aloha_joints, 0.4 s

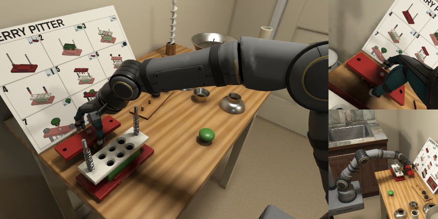R joints 24 32 39 88 -29 30 30, 611 86 48, 1 20 -98, 100 -4 0, 67, tips 12 -1 105, 20 78 105, 6 79 105. Torso joints 388. Base. Camera 230 303 456, 45 -64 -62, -79 -61 5
[0.415, 0.558, 0.678, 1.529, -0.500, 0.520, 0.526, 0.83, 0.012, -0.001, 0.105, 0.020, 0.078, 0.105, 0.006, 0.079, 0.105, 0.388, 0.000, 0.000, 0.000]

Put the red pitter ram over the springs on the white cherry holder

[0.413, 0.561, 0.673, 1.533, -0.503, 0.512, 0.529, 0.41, 0.013, 0.012, 0.105, 0.019, 0.066, 0.106, 0.005, 0.069, 0.105, 0.388, 0.000, 0.000, 0.000]
